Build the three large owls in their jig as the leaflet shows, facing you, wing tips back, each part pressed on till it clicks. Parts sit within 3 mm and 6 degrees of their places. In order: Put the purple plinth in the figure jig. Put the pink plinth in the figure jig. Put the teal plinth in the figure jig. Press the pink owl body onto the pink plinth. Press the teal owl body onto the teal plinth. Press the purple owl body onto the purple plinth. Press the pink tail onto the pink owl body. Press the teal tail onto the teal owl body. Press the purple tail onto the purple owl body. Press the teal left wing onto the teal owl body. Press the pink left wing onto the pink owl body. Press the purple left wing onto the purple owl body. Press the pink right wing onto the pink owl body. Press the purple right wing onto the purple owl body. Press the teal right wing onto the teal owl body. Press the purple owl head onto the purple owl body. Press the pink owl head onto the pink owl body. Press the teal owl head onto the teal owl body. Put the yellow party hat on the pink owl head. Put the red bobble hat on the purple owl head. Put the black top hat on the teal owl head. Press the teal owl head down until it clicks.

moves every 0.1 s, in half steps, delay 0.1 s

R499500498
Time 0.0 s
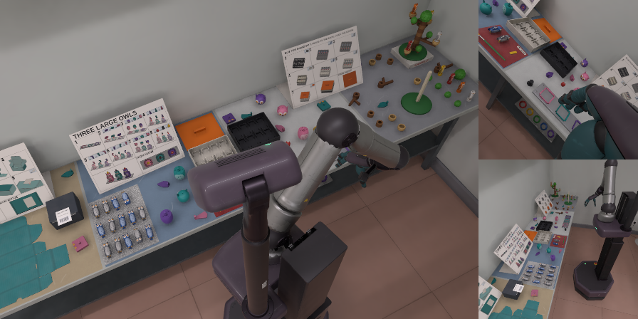C554 R584800446500600500437500578096t515488623i521606624m504606625r487607622l472604602e548685404

R499502498
R499512498e500514500
R497528500e500530500
R497546500e500546500
R497560500e504556502
R499566498e505560503
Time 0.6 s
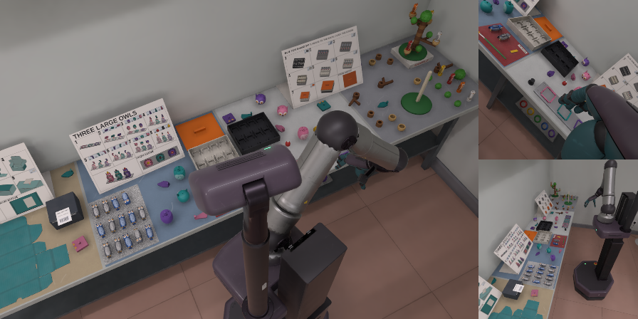C554 R584805446500600500437500578096t515488623i521606624m504606625r487607622l472604602e549691404

R499562498e504560502
R499560498e503558500
R497554500e500556500
R497552500e500554500
R497552500e500554500
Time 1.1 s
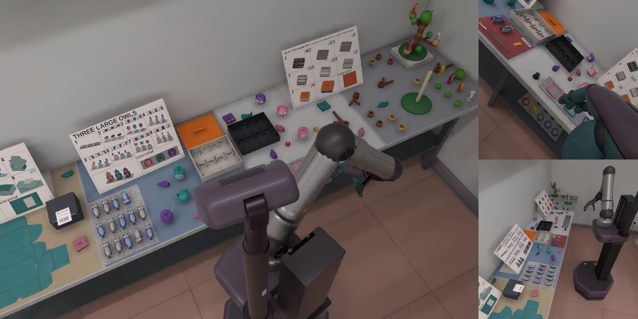C554 R584818446500600500437500578096t515488623i521606624m504606625r487607622l472604602e549703405

R499552498e499554498
R499556498e500556500
R499554498e500556500
R500552500e500554500
R498548501e497552500
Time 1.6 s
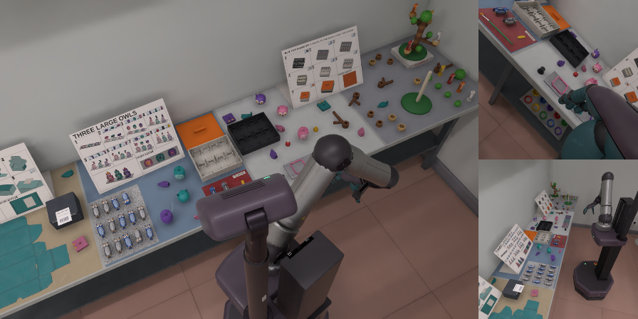C554 R584828446500600500437500578096t515488623i521606624m504606625r487607622l472604602e549712405

R497540500e492548496
R499526498e492534496
hold
R499504498
hold
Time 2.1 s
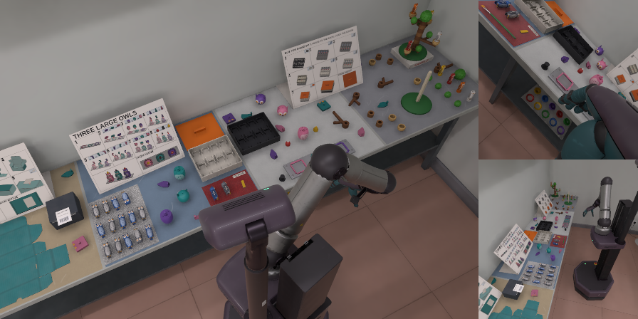C554 R584835446500600500437500578096t515488623i521606624m504606625r487607622l472604602e548721404

hold
hold
hold
B505500495
B518500481
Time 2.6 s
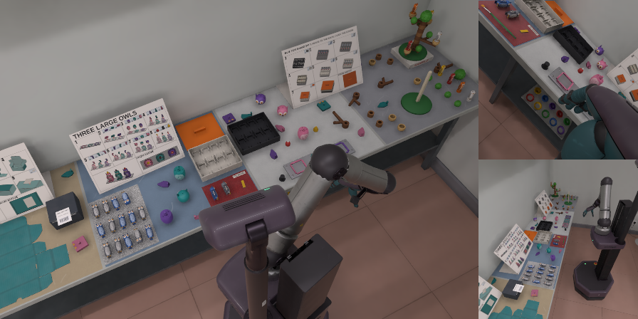C554 R584836446500600500437500578096t515488623i521606624m504606625r487607622l472604602e548721404

B534500464
B548500450
B554499444
B552499445
B543499454
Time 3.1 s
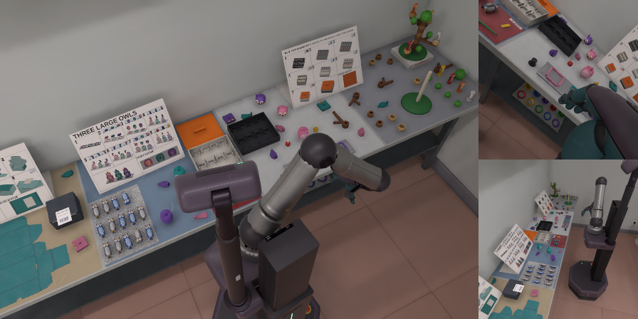C554 R583835452500600500450500586096t515488623i521606624m504606625r487607622l472604602e542721414

B529500469
B512500486
hold
hold
hold
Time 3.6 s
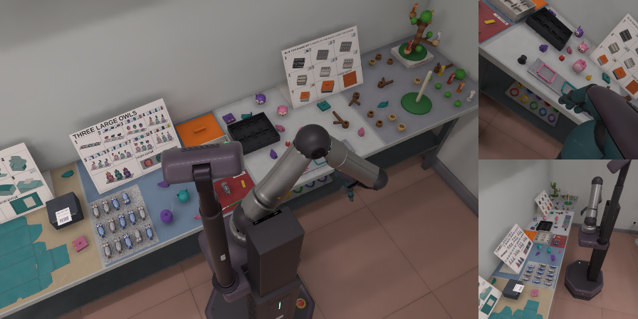C554 R584836454500600500456500590096t515488623i521606624m504606625r487607622l472604602e539721421

hold
hold
hold
hold
R482500516
R464500539
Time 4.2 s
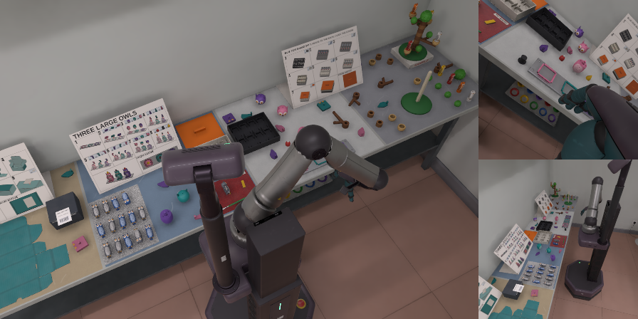C554 R584836454500600500456500590096t515488623i521606624m504606625r487607622l472604602e539721422

R438498567
R422498588500498500500
R406498603
R399498614
R394500617500498500500
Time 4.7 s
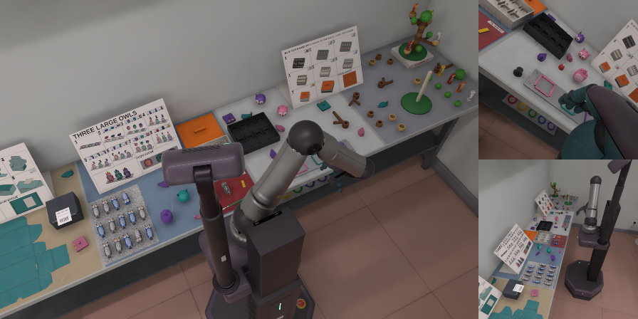C554 R570836469500600500456500590096t515488623i521606624m504606625r487607622l472604602e532718426

R392500619
R391500620
R391498617
R392498619502498499500
R392498619
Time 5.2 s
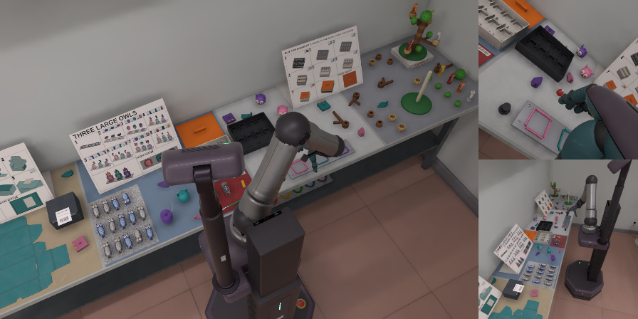C554 R551836491500600499455501589096t515488623i521606624m504606625r487607622l472604602e525717431

R392498619
R392498619501498502500
R392498619
R392498619502498499500
R392500619502498499500
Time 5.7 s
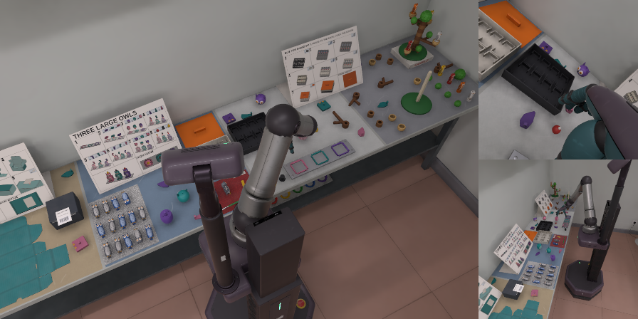C554 R529836516500600499454501589096t515488623i521606624m504606625r487607622l472604602e519719441

R392500619
R394502617e445534572
R394502617503498500500
R394502617
R394504617
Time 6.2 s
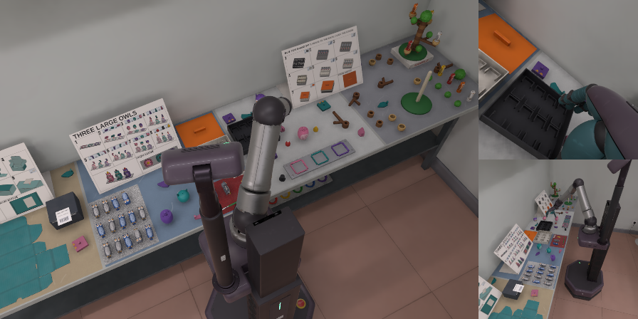C554 R508836540500600499453501588096t515488623i521606624m504606625r487607622l472604602e509725455

R394506617500498500500
R394508617
R394512617
R394516615503498500500
R401524607
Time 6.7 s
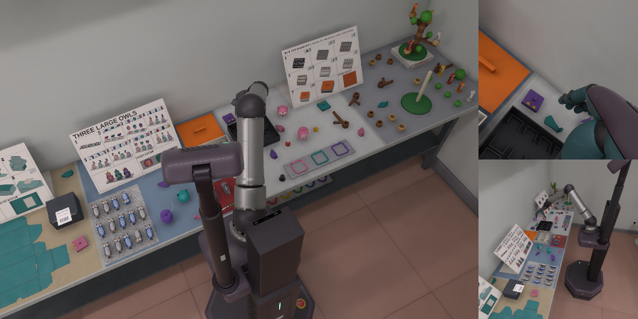C554 R486838565500600499451501587096t515488623i521606624m504606625r487607622l472604602e495737470

R411530597
R432536575
R453536553
R474526528
R489514512
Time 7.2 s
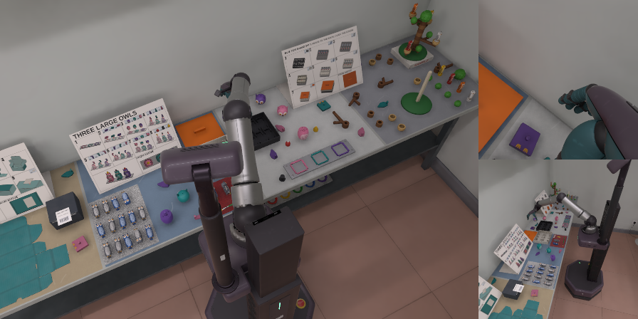C554 R468845584500600499451500587096t515488623i521606624m504606625r487607622l472604602e484757482

hold
hold
hold
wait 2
R503498498e493504501
R505496496
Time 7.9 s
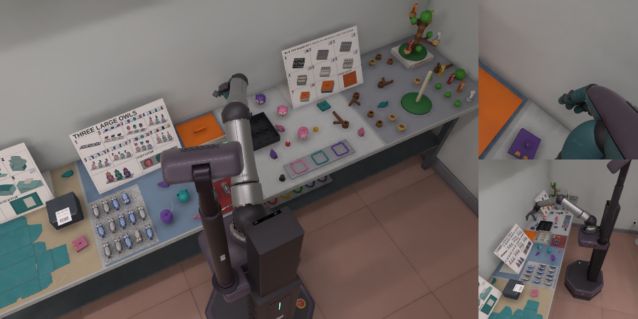C554 R468846585500600500451500587096t515488623i521606624m504606625r487607622l472604602e484758482

hold
hold
R500498497
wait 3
Ri501500500r500492501l500499501
Ri502500500m501500500r500462496l502480507
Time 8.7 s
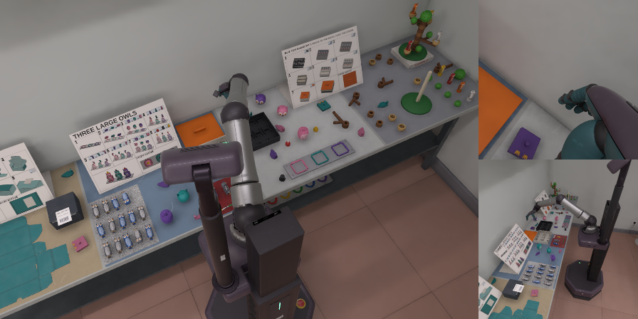C554 R468846585500600500451500587096t515488623i521606624m504606625r488605622l472604602e483758482

Ri502500500m502500500r502437471l505448498
Rr502447450l507438471
Rr502474451l505459452
Rr501495473l502486464
Rl500499485
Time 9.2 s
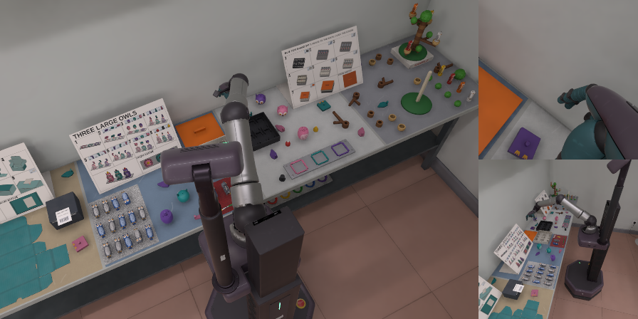C554 R468846585500600500451500587096t515488623i523606624m506606625r489540571l479538570e483758482

Rl501500498
R501508502t500511501i501485501m500488500r500500498l501501496
R502528506t500512501
R503556508500502500500t500513501i500488500m500488500l500501497
R503582508t500505500
R502592503m501500500
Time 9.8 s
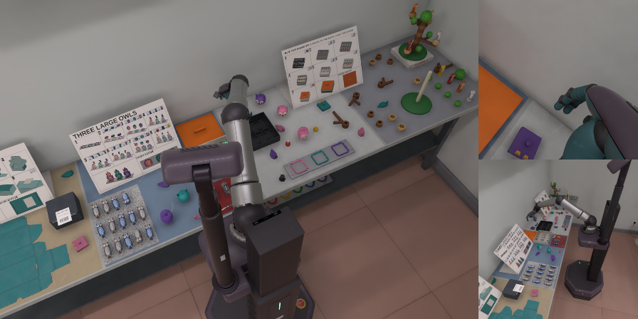C554 R468851586500600500451500587076t515501624i524590625m506593625r490540566l479539560e484763484

R502588499t500507500i500496500m500497500l500500499
R502564499t500502500i500499500m500497500l501500500
R500538497t500507501i500497501m500496500l500500499
Rt500499500i500502500m500499500l501500500
hold
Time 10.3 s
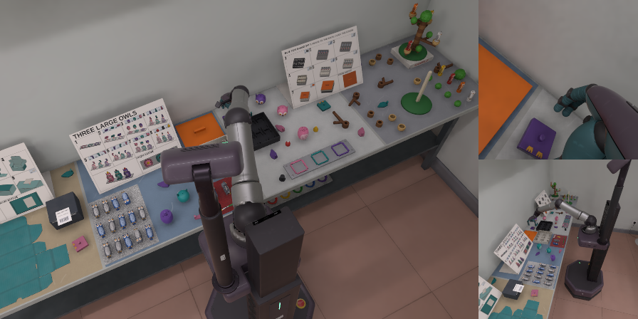C554 R468865586500600500452500587068t515505625i524588625m506590625r490540566l479539559e485771486

hold
hold
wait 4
R502516499
R503532500
R503542500
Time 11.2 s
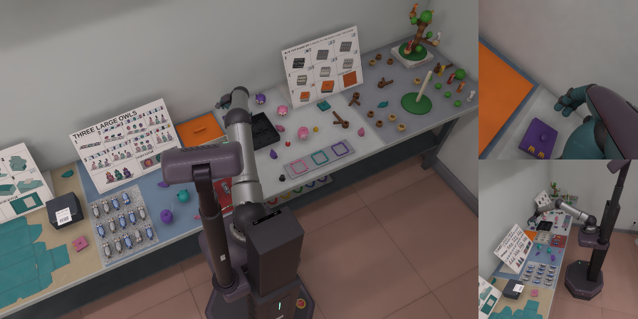C554 R468866586500600500452500587070t515504624i524589625m506589625r490540566l479539559e485771487

R503536500
R502530499
R502526499500500500500
R502524499
R502522499
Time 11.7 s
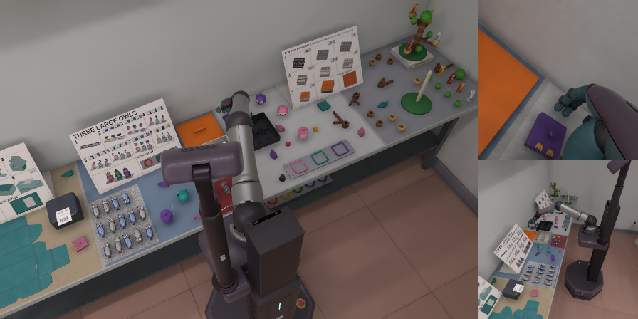C554 R469874587500600500452500587070t515504624i524589625m506589625r490540566l479539559e486777488

R500516497
R500508497
hold
hold
R500498497t500505500i500495500m500495500
R500496497
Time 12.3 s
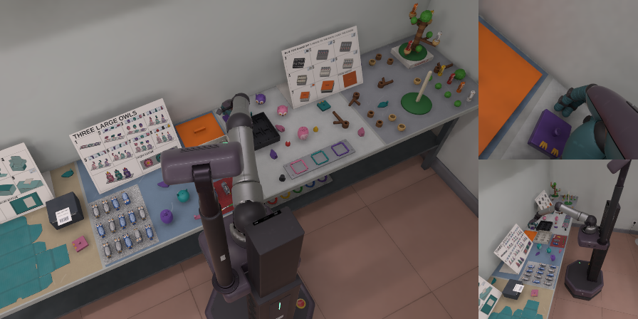C554 R469877587500600500451500587070t515504624i524589625m506589625r490540566l479539559e486779488

Ri500495500
Rt500504500i500495500m500495500
Rt500504500i500495500m500495500
Rt500504500i500495500m500495500
Rt500504500i500495500m500495500
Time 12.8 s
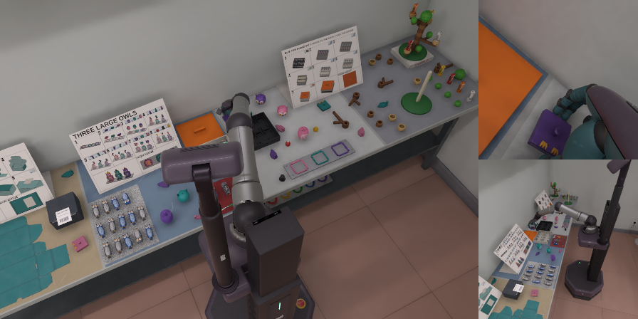C554 R469876587500600500451500587056t515511625i524581625m506582625r490540566l479539559e486779488

Rt500504500i500495500m500495500
R502494499t500504500i500495500m500495500
R502490499t500501500i500499500m501500500
R500482497t500510499i500497499m500497499r500501499l500500499
R500472497t501518497i499493499m500494498r500500497l500500497
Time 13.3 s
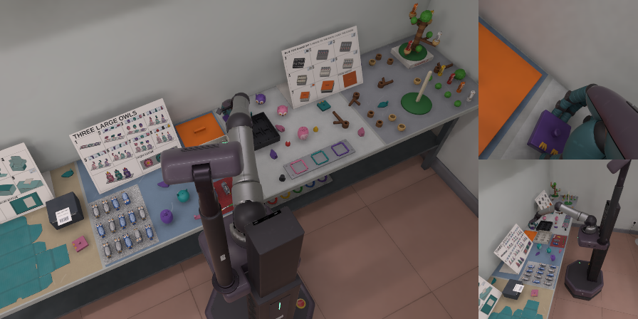C554 R469876587500600500451500587049t515512625i524577625m506577625r490540566l479539559e486779488

R500460497t502523496i499490498m499490497
R500450497t502521496r500500497
R500450497t502522496i499487498m500488497r500500497l501501498
R500456497l501501498
R500470497r500500497l500501498
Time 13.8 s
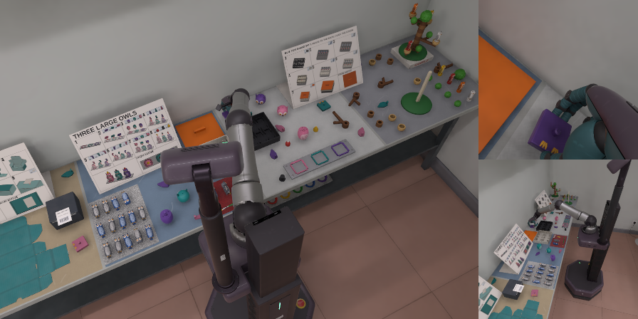C554 R469869587500600500451500587047t515515624i524577625m506577625r490540562l479540556e486773487

R500484497
Rr500501497l500500498
hold
Rr500501498l500501498
hold
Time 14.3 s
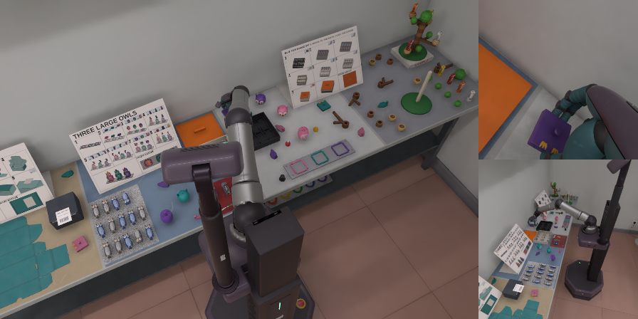C554 R469865587500600500452500587046t515515624i524576625m507577625r490540558l479540553e485771487

R509490493
R523478484r500501499l500501499
R549466466e522446485
R580464447e544428478
R605468429500502500500r499502499
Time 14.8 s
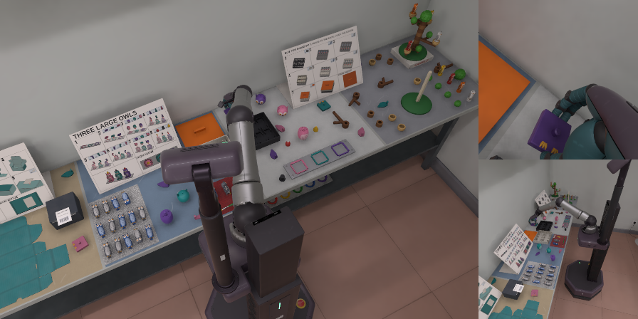C554 R473862584500600500451500587046t515515624i524576625m507577625r490542556l478542551e487767486

R620474420
R628480414
R632484413
R635488413500502500500
R636490415
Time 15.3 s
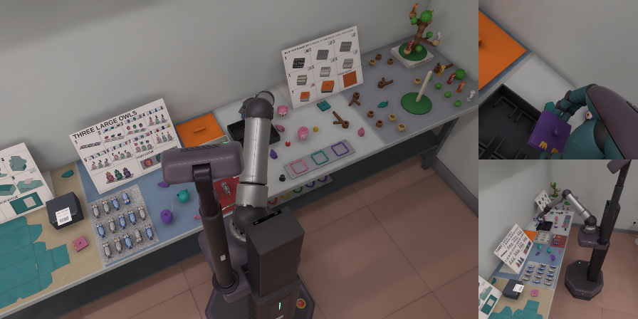C554 R498858568500600500452500588046t515515624i524576625m507577625r490543556l478542551e504751478

R638492416
R639494418498502501500
R640494422e576484457
R642496425498502501500
R643496430499502498500
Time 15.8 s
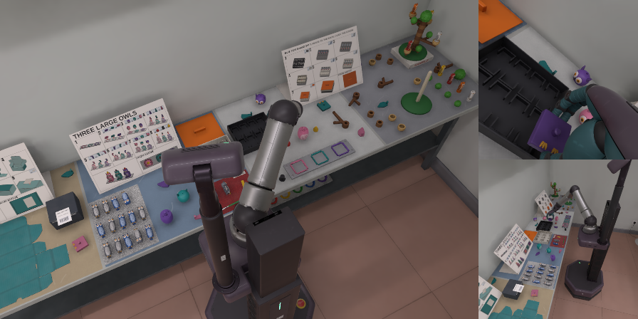C554 R526856552500600500454500589046t515515624i524576625m507577625r490543556l478542551e523744469

R646496433
R647498437500502500500
R650500442500504500500
R653504448
R653506455500504500500
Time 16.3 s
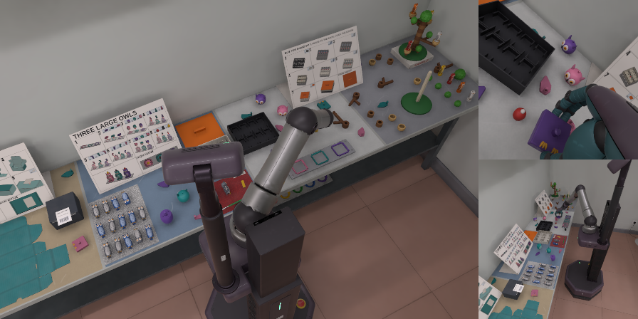C554 R557856540500600500455500590046t515515624i524576625m507576625r490543556l478542551e537745461

R655508461
R656514465500504500500
R647520470
R634532475e554592500
R602540483e542588502
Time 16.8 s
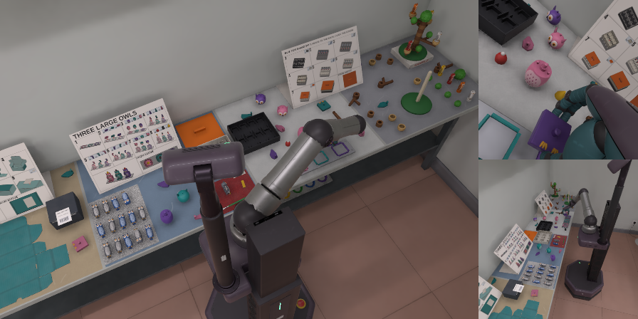C554 R588859533500600500457500590046t515515624i524576625m507576625r490543556l478542551e551756458

R565546489
R531538494
hold
R503508498
hold
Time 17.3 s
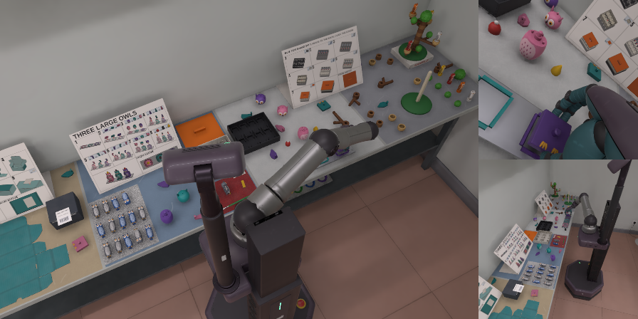C554 R599867531500600500457500590046t515515624i524576625m507576625r490543556l478542551e557770458

R499500498
hold
R499500498500502500500
R501502504497502500500
R502506509496502498500
R502518509496502498500
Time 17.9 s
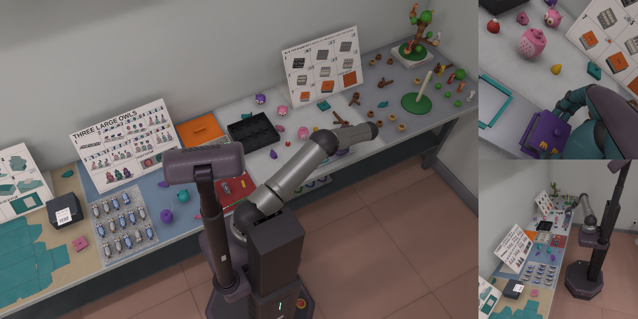C554 R599867531500600499458501591046t515515624i524576625m507576625r490543556l478542551e557770458

R501528504
R500528500
R499522498
R499514498
R499510498
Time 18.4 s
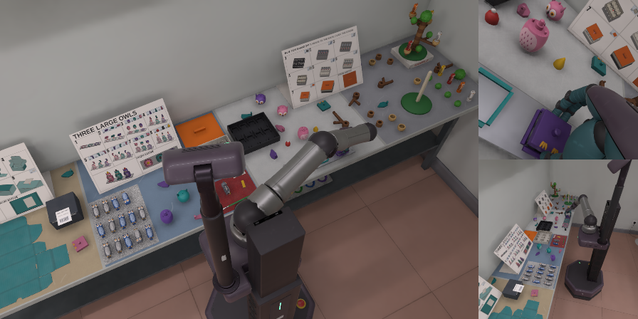C554 R599872533501600498459502591046t515515624i524576625m507576625r490543556l478542551e557775460

hold
hold
hold
R498500497
R498494497
R498488497
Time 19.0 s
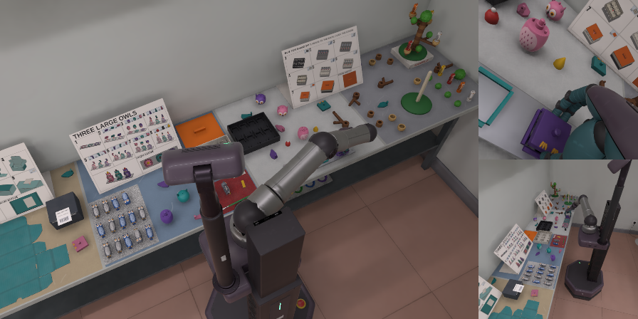C554 R599873533500600498459502591046t515515624i524576625m507576625r490543556l478542551e557776460

R499482498
R499478498499500498500
R499478498
hold
R499490498
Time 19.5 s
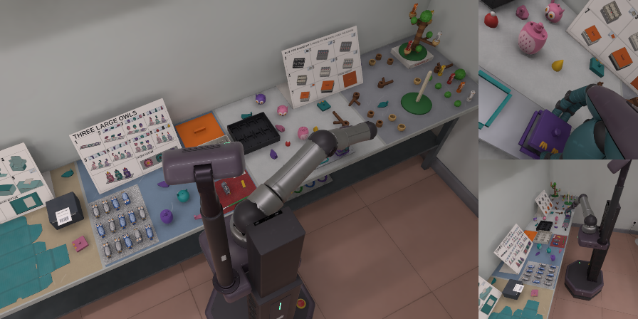C554 R599870533501600497459503591046t515515624i524576625m507576625r490543556l478542551e557773460

hold
hold
R500502497501498502500
R499506496
R499512496
R498512497
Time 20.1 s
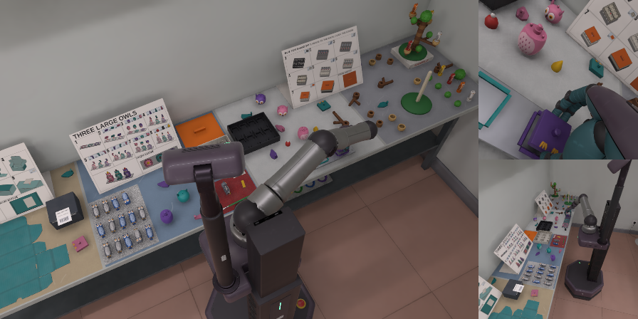C554 R600870532500600497458503591046t515515624i524576625m507576625r490543556l478542551e557774459

R499512498
R499512498
R499510498
R499510498
Rt503523496i499489499m499489498
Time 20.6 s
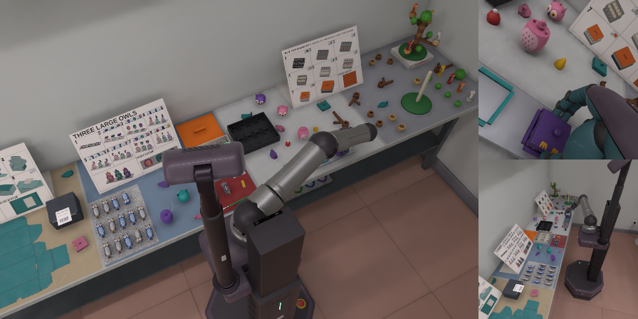C554 R599872532500600498458502591046t515515624i524576625m507576625r490543556l478542551e557775460

hold
hold
R499500498500500500500t501512499i500495499m500495499
R499498498t499500500i500500499m501500500
Rt499498500i500502500m500503500
